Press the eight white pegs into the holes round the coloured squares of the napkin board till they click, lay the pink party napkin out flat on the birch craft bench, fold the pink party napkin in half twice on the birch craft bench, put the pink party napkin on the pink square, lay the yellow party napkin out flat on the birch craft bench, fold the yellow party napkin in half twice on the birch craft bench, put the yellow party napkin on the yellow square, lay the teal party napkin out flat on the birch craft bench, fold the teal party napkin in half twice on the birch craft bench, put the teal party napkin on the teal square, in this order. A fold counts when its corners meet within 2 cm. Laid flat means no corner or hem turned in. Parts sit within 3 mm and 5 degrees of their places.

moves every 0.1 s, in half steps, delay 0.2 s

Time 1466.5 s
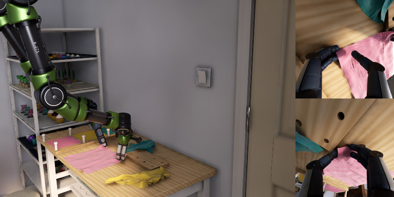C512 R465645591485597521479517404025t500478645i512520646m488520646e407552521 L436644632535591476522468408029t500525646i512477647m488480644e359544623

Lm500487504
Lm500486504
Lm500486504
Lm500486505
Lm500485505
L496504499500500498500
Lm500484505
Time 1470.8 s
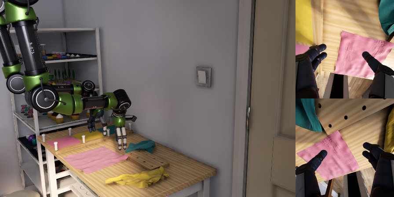C512 R464625584500600500529500404090t500446646i512553647m488553647e400553517 L431624628501600500572499431089t500554646i512447646m488447647e340552605

hold
hold
L492502480500502500500t500492500i500509500m500508500
L486508458500504500500t500488500i500512500m500512500
L478514435500506500500t500488500i500512500m500512500
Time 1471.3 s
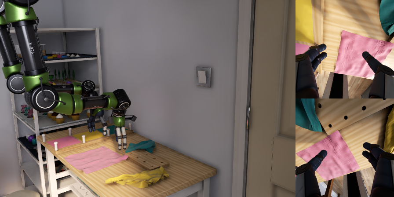C512 R464624584500600500529500404090t500446646i512553647m488553647e400553516 L431624628500600500573500431089t500554646i512447646m488447647e340552606

L476518418500508500500t500497500i500503500m500502500
L473520409500508500500t500485498i500512499m500511499
L472522403500508500500t500497500i500502500m500502500
L474522403500508500500t500483497i500513498m500514498
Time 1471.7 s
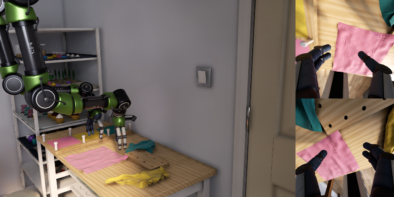C512 R464624584500600500529500404090t500446646i512553647m488553647e400553516 L428626619500600500570500429067t500542646i512458646m488458647e336553603

L476522404500510500500t500504500i500499500m500500501
L480524404498510500500m500499500
L482528405498508500500t500508501i500495501
L488532406498508500500
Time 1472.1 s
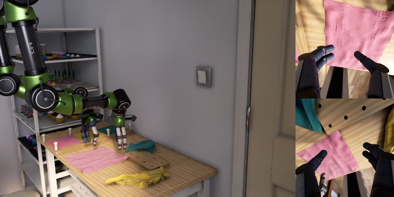C512 R464624584500600500529500404090t500446646i512553647m488553647e400553516 L424630603499600501567501426047t500531644i512467645m488467646e330553600

L492534409498508498500m500499500
L496538409498508498500
L495540413498508500500
L495542434500506500500
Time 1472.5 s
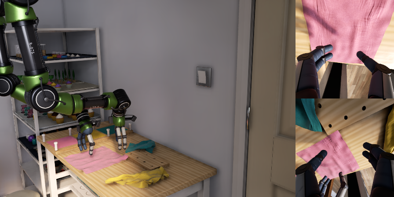C512 R464624584500600500529500404090t500446646i512553647m488553647e400553517 L422635587499600500563501422059t500539645i512462646m488462646e329553600

L496540460
L498528481
hold
hold
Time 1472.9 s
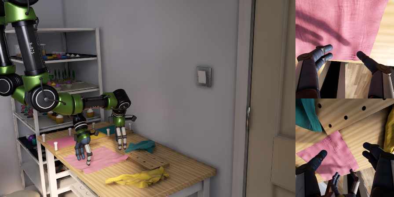C512 R464624584500600500529500404090t500446646i512553647m488553647e400553517 L422642575499600501560501420059t500539645i512462646m488462646e332553599

hold
hold
hold
L498502500
L498504500
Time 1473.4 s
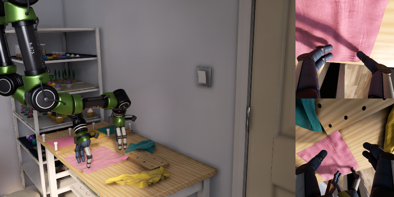C512 R464624584500600500529500404090t500446646i512553647m488553647e400553517 L422644574500600500560500420059t500539645i512462646m488462646e333553599

L498506500
L498506500
L496506499
L498504500
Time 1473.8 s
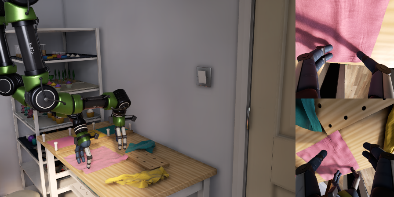C512 R464624584500600500529500404090t500446646i512553647m488553647e400553517 L422645574500600500560500420059t500539645i512462646m488462646e334553599

L498504500
L500504500
hold
hold
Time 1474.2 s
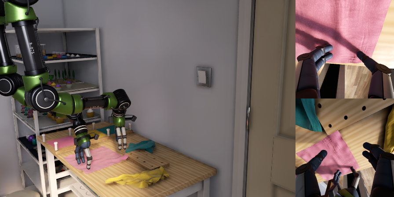C512 R464624584500600500529500404090t500446646i512553647m488553647e400553517 L422646574500600500560500420060t500539645i512462646m488462646e334553599

L498500500
hold
hold
hold
Lt500501501
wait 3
L496502499
L495502497
L491502494
L489502494
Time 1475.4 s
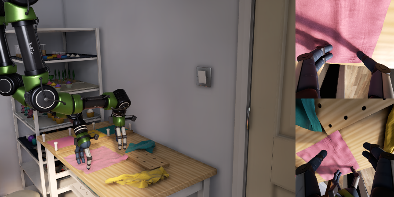C512 R464624584500600500529500404090t500446646i512553647m488553647e400553517 L422646574500600500560500420060t500539646i512462646m488462646e334553599

L487502493
L487502493
L487502493
L489502494t500500499
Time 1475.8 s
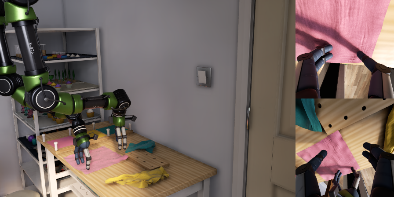C512 R464624584500600500529500404090t500446646i512553647m488553647e400553517 L421646574500600500560500420060t500539646i512462646m488462646e333553599

L491502494
hold
hold
L496502499
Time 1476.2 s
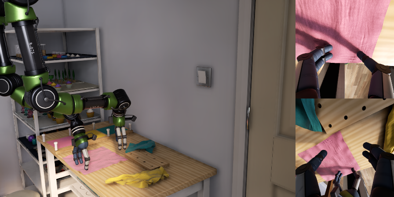C512 R464624584500600500529500404090t500446646i512553647m488553647e400553517 L420646573500600500560500420060t500539645i512462646m488462646e332553599

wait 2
L498488500
L498478500m500500501
L498466500
L498466500
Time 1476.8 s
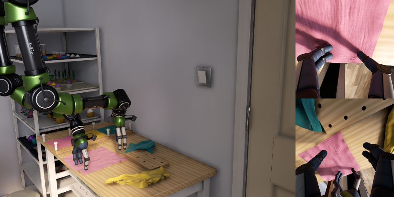C512 R464624584500600500529500404090t500446646i512553647m488553647e400553517 L419646572500600500560501420060t500539645i512462646m488462646e332553599

L498474500m500500499
L498486500m500500499
hold
hold
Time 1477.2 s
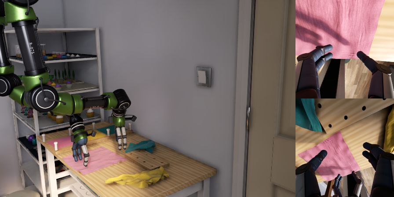C512 R464624584500600500529500404090t500446646i512553647m488553647e400553517 L419641572500600500560500420060t500539645i512462646m488462647e329553599

hold
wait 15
R491504513500496500500t500508500i500492500m500492500 L493498503t500492500i500508500m500508500
R482510529500490500500t500511500i500489500m500488500 L491498506t500496500i500503500m500503500
R472516548500482500500t500511500i500489500m500488500 L486500511t500485498i500511499m500511499
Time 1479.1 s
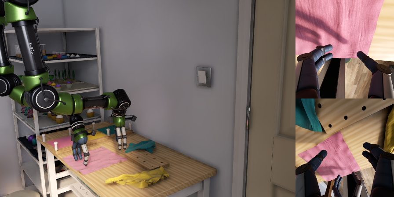C512 R464625584500600500529500404090t500446646i512553647m488553647e400553517 L419640572500600500560500420060t500539645i512462646m488462646e329553599

R466522560500478500500t500511500i500489500m500488500 L483500515t500495500i500505500m500505500
R462524568500476500500t500511500i500488500m500488500 L478502518498498500500t500496500
R459526571500476500500t500512500i500488500m500488500 L478502520t500494499i500506499m500506499
R457526571502474500500t500503499i500497499m500497499 L478500518t500481494i500515496m500515496
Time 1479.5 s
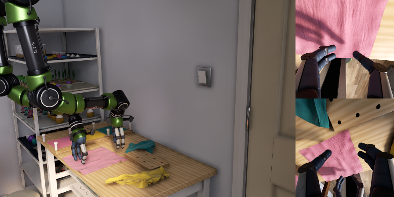C512 R459628592500600500538500408063t500459646i512540647m488539647e402552519 L417640574500600500560500420041t500529644i512471646m488471646e327553600

R458528569502474500500t500515497i500489498m500489498 L478500518500498500500t500497500i500503500m500503500
R463536562502474500500t500503500i500498500m500498500 L478502518t500506502i500496501m500496501
R471544553500476500500t500516496i500488498m500488498 L480502517t500512504
R478546538500480500500t500498501i500500501m500501501 L485502513i500495501m500495501
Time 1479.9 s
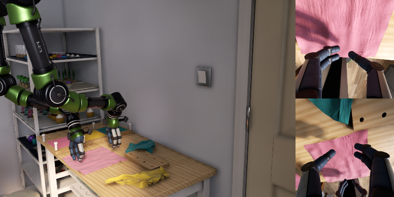C512 R453633604500600500552500414041t500471644i512530646m488528646e406551526 L413640578500600499561500421023t500519642i512479645m488479645e323553600

R485540524502484500500t500497501 L487502512
R490526510502490500500 L493500507500498500500
R495512503
hold
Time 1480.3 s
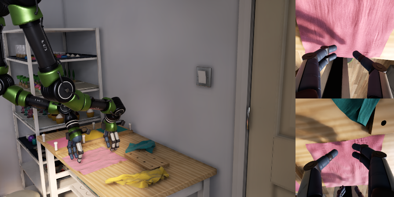C512 R449640610500600500561500421037t500473645i512527647m488527646e411549534 L411641580500600499561500421039t500529645i512472646m488472646e321553600

hold
L498500500
hold
R500500498 L498502500
R498504498 L498504498
R498506498 L496508497
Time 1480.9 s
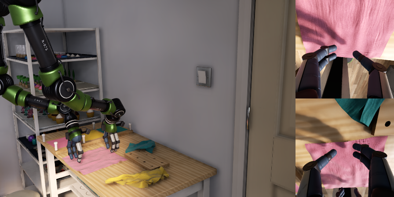C512 R449641610500600500562500422040t500471645i512528647m488528647e411548535 L411641580500600499562500421039t500529646i512472646m488472646e320553600

R496508497 L496510497
R496510497 L496512497
R496512497 L496512497
R496512497 L497514495
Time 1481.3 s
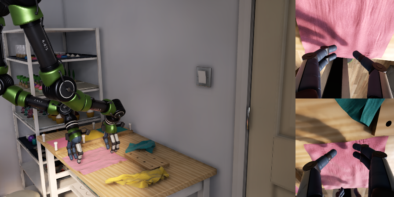C512 R449642610500600500562500422040t500471645i512528647m488528647e412548535 L411642580500600499562500421039t500529646i512472646m488472646e320553600

R496510497 L495514495
R496510497 L496512497502500498500
R498508498 L496510499
R498504500
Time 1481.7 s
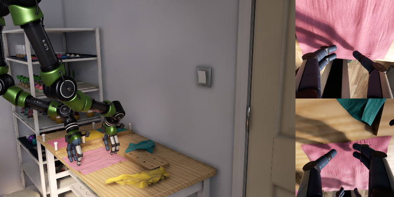C512 R448644610500600500562500422040t500471645i512528647m488528647e412548536 L410645580500600499562500421039t500529646i512472646m488472646e321553600

L496502499500500500500
hold
hold
hold
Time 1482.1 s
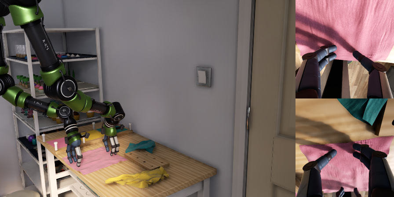C512 R448645610500600500562500422040t500471645i512528647m488528647e413548536 L410646580500600500562500421039t500529646i512472646m488472646e321553600

hold
R498500498 L498502500
R498502498 L498504500
R498504498 L500504498
R500506500 L498506500
R500506500
L498504500
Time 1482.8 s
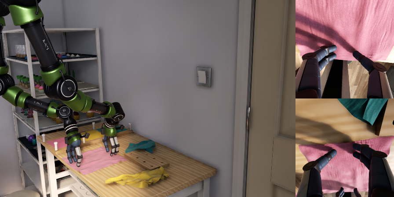C512 R448646610500600500562500422040t500471645i512528647m488528647e413548536 L410646580500600500562500421039t500529645i512472646m488472646e321553600

Lm500500501
hold
R498506498 Lt500501500
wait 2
Rt500505500i500496500m500496500 Lt500496500i500504500m500505500
R498504498
Ri500496500m500496500 Lt500496500i500504500
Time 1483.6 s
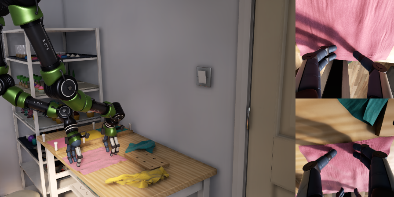C512 R448646610500600500562500422040t500471645i512528646m488528646e413547537 L410646580500600500562500421040t500529645i512472646m488472646e321553600

R498502498t500505500i500496500m500496500 L498502500t500496500i500504500m500504500
Rt500505500i500496500m500496500 Lt500496500i500504500m500504500
Rt500505500i500496500m500496500 L498504500t500496500i500504500m500504500
Rt500505500i500496500m500496500 Lt500496500i500504500m500504500
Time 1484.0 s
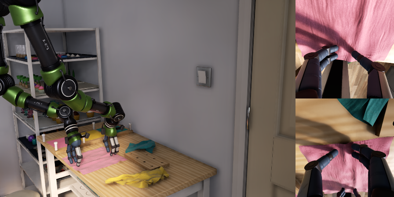C512 R448646610500600500562500422032t500475645i512524646m488524646e413547537 L410646580500600500562500421032t500525645i512476646m488476646e321553600

R498504498t500505500i500496500m500496500 Lt500496500i500504500m500504500
Rt500505500i500496500m500496500 Lt500496500i500504500
Rt500505500i500496501m500496501 Lt500496501i500504501m500504501
R499504496t500505500i500496501m500496501 Lt500496501i500504501
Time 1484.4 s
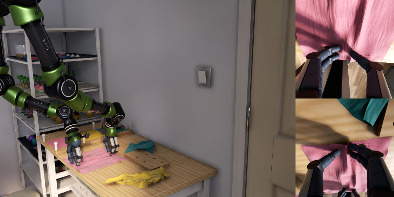C512 R448646610500600500562500422022t500480646i512520646m488520646e413547537 L410646580500600500562500421023t500521645i512480646m488480646e321553600

Rt500505500i500496500m500496500 Lt500496500i500504500m500504500
Rt500505500i500495500m500495500 Lt500495500i500506500m500505500
Rt500505500i500495500m500495500 Lt500495500i500506500m500505500
Rt500505500m500495500 L496504499t500495500m500504500
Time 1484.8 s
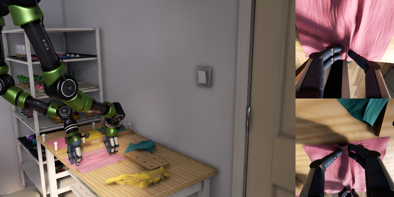C512 R449646610500600500562500422013t500486646i512515646m488515647e413547537 L410646580501600500562500421015t500516646i512485647m488484647e321553600

Rt500505500i500495500m500495500 Lt500495500i500506500m500505500
Rt500506500i500495500m500495500 Lt500495500i500506500m500505500
Ri500495500m500495500 Lt500495500i500506500m500505500
Rt500507499i500495500m500495500 Lt500494500i500506500m500505500
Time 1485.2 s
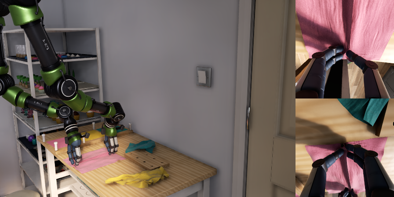C512 R448646610500600500562500422004t500490646i512511647m488511647e413547537 L410646580501600500562500421004t500511645i512490647m488489646e321553600

Rt500508499i500494500m500494500 Lt500499499i500501499m500506499
Ri500494500m500493499 Lm500506500
R499506496t500503499i500494500m500498499 L498504500m500507500
R499504496t500508497i500495498m500493498 Lt500498499i500502499m500501499
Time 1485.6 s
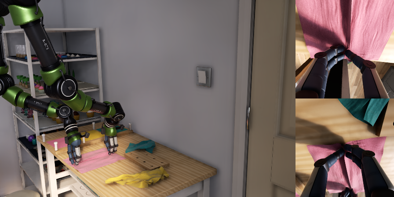C512 R448646610500600501562501422000t500492647i512506647m488508648e413547537 L410646580501600500562500421000t500509647i512491648m488492647e321553600

Rt500512494i500493496m500491496 Lt500494498i500505498m500502498
Rt500514494i500492496m500490496 L498504498t500490497i500507498m500504497
Rm500490496 Lt500490496i500508497m500506497
hold
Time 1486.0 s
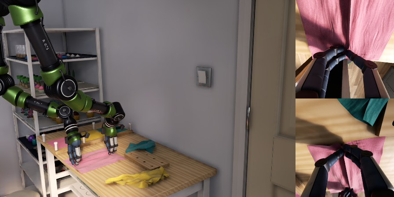C512 R448645610500600501562500422000t500492647i512505648m488507648e413548537 L410646580500600500562500421000t500510646i512491647m488495647e321553600

L496504499
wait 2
R498492498t500516492i500489495m500488494 L496492499t500488495i500510496m500509496
R498480498t500526485i500482490m500480490 L496480501t500478488i500518491m500516491
R500464500t500535476i500473484m500473484 L497462504t500469480i500526486m500525486
R502452500498502500500t500536475i500472483m500472484 L499450506500502502500t500467478i500528485m500526485
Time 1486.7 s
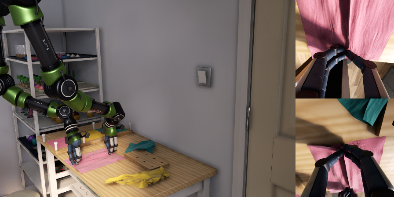C512 R448645610500600500562500422000t500493647i512505647m488506648e413548537 L410646580500600500562500421000t500509646i512491647m488494647e321553600

R504444499498504502500 L500446508500504502500i500528484
R507442497498508502500 L500448512500506500500t500476483i500520488
R511444496499514504500 L500450518502510498500t500481486
R513448498499520504500 L501450525503516496500
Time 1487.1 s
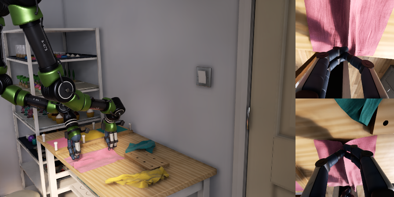C512 R449638610500600500561500421000t500494646i512504647m488505647e411549534 L410639581500600500561500421000t500498640i512501643m488501644e318553600

R516452499497524504500 L500450529503520495500
R516454499497524504500 L496450530503520495500t500480486
R517456497497526504500m500473484 L495454534503520495500
R518458493497526504500 L495458538503520495500
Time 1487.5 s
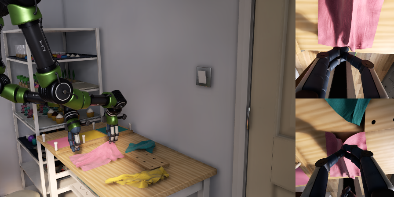C512 R451630610498600499553500415000t500494646i512504647m488505647e409550531 L410630585502600501555500416000t500498640i512501643m488501644e316553600

R518464491497528504500 L499464538503522495500
R516470491497528504500 L499472536503522495500
R514478491499528504500 L499478535501522494500
R510484490499528504500 L500484533501522496500
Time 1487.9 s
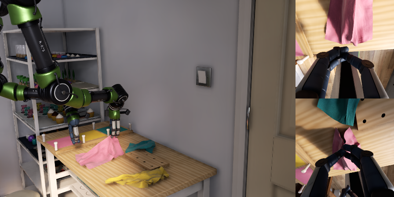C512 R454623609495600498540500408000t500494646i512504647m488505647e409550530 L410623591505600502544499410000t500498640i512501643m488501644e314552599

R511486488499530504500 L500488531501522496500
R509490487500530502500 L500490531501522496500
R509490487500530502500 L498492532501520496500
R507494485500530502500 L499492535499520496500
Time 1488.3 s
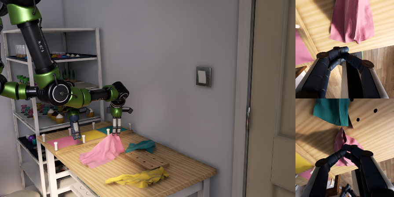C512 R456620608492600498524500403000t500495646i512504647m488504647e408551528 L410620597509600501532499405000t500498640i512501643m488501644e315552598

R507494485499530504500 L500494533499520496500
R507496485499530504500 L504496533499522496500
R505496485499530504500 L503498535501522494500
R503496484500530502500 L505500536499522494500
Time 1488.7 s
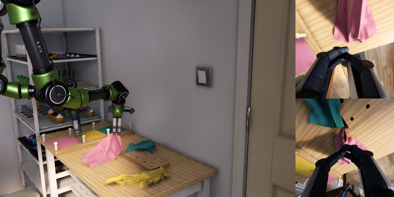C512 R458618606491600499507500400000t500495646i512504647m488504647e406551526 L410619602512599500521497402000t500498640i512501643m488501644e317553597

R502498482501528504500 L505500536499522494500
R500498482501528504500 L507500536497522493500
R500500482501530504500 L509500538497522493500
R495504483501530504500 L509502536495522493500
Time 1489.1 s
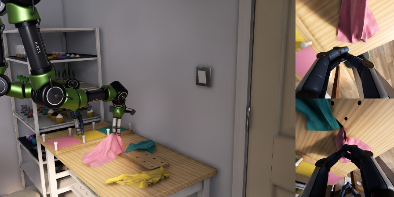C512 R459618603488599501490500401000t500495646i512504647m488504647e404552523 L411618608515599497508496400000t500498640i512501643m488501644e321553597

R495504483503530505500 L509502536495522493500
R495502483503528505500 L509502536495520493500
R495502483501524504500 L508502532497518493500
R498502487502520502500 L507502524497514495500
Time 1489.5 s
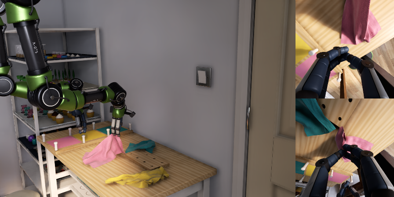C512 R459618600486599504473500404000t500495646i512504647m488504647e402552520 L413619615519598493494494400000t500498640i512501643m488501644e326553599

R498500491 L503500515
L501500506500504498500
hold
hold
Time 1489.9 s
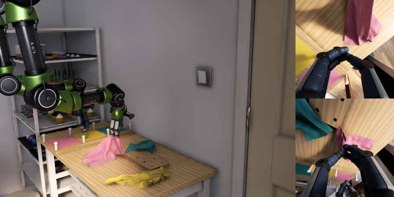C512 R458619598484599507461501408000t500495646i512504647m488504647e399553518 L414619619521597489485492401000t500498640i512501643m488501644e330553602

hold
L496500487500494502500t500481486i500517490m500518489
L495504473501488506500t500493494i500506496m500506495
L491506453500480510500t500517504i500484503m500484502
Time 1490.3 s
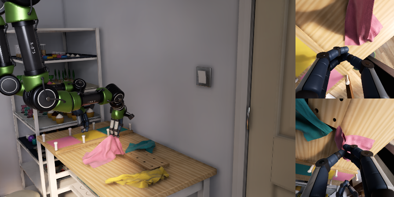C512 R458619598484598507461501408000t500495646i512504647m488504647e399553517 L414619620521597489485492401000t500498640i512501643m488501644e330553602

L487508440502476513500t500529506i500468504m500473503
L485508434502472513500t500534506
L485510434502470513500i500476502m500475502
L487512434502470513500i500489500
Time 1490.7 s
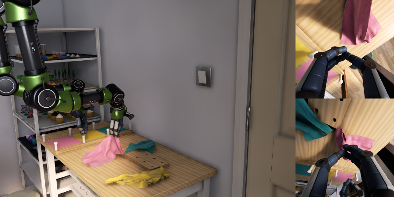C512 R458619598484599507461501408000t500495646i512504647m488504647e399553517 L413620613517598492495492400000t500508642i512490645m488492644e327553600

L488516436500470512500t500505500
L494522438502470513500
L500528437502470513500
L509536436504470513500
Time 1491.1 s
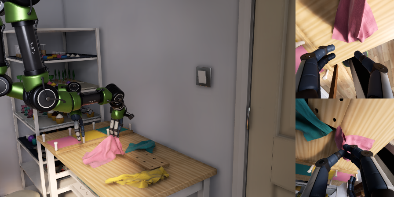C512 R458619598484599507461501408000t500495646i512504647m488504647e399553517 L411623603511599495512494401048t500533646i512467647m488468647e322553598

L514540440504472511500
L516536448504476509500
L514528460503480507500
L509518475
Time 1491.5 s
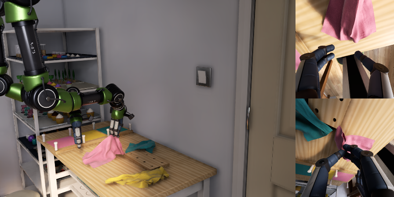C512 R458619598484599507461501408000t500495646i512504647m488504647e399553518 L412628592503600499530498405050t500534646i512467647m488467647e322553599

L502508488500494502500
L499502496
hold
hold
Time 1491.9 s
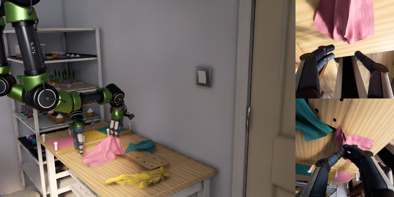C512 R458619598484599507461501408000t500495646i512504647m488504647e399553518 L414632587500600500538500408050t500534646i512467647m488467647e324553599

R500498502500494500500
R501498504500486500500
R503500507500478498500
R502500509498470498500
R502500511498466498500
